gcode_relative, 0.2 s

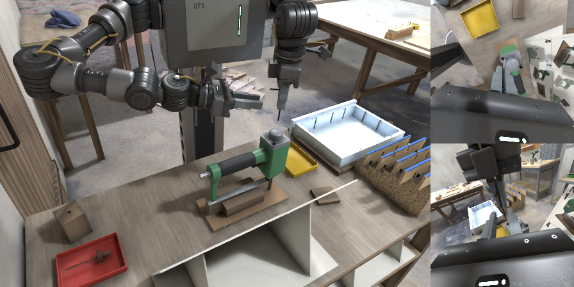R 496 -16 308, 22 96 -17, 97 -22 1, 24. L 511 50 299, 0 0 -100, 92 -40 0, 3. Base. Camera 1093 -322 687, -75 25 -61, 31 95 1

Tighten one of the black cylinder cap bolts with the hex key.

T1 G91 G1 X19.0 Y-1.3 Z-0.7 A-0.3 B0.1 C16.0 S23.8
T2 G91 G1 X-0.3 Y0.6 Z1.3 A0.0 B0.0 C10.4 S0.0
